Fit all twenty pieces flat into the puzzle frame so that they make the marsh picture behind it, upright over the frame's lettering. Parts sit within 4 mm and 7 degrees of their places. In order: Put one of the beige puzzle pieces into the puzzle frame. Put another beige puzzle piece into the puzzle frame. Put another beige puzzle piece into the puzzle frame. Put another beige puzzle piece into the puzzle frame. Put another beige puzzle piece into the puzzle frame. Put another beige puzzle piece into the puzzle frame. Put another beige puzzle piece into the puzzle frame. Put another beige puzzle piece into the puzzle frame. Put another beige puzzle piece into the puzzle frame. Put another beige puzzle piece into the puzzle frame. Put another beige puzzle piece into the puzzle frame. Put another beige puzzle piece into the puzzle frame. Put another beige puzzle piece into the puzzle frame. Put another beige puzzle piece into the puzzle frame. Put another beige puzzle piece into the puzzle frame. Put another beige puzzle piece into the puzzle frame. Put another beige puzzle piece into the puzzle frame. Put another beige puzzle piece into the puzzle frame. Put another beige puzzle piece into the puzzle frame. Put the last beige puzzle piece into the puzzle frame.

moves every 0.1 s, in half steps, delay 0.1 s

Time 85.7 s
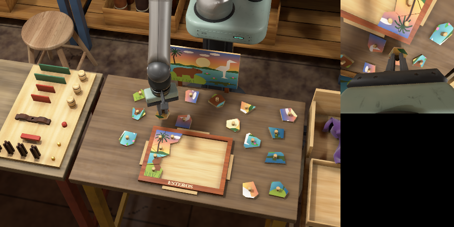C555 R475859505499600501404500473011e485733567

R528502412500480500500
R529504410500480500500
R530504413500482500500e502550453
R530506417500482500500
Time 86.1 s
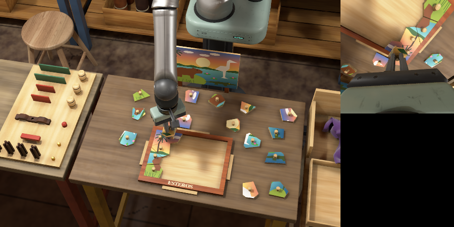C555 R481859486500600501409500459011e486742557

R523510436498486499500
R517514453498490499500
R508520475499494502500
R504524491499496502500
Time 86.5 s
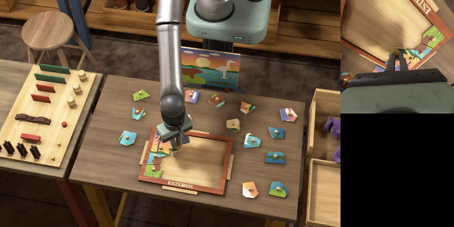C555 R486861474500600501413501451011e487752548

R500522500
R499516502498500499500
hold
R499504502
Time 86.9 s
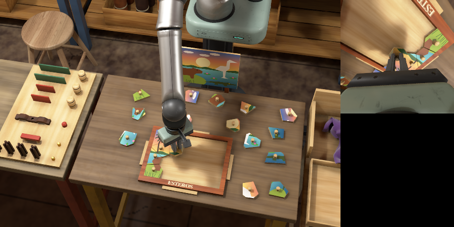C555 R486866473499600500414500449011e487754547

R500502500
hold
hold
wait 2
R501504498
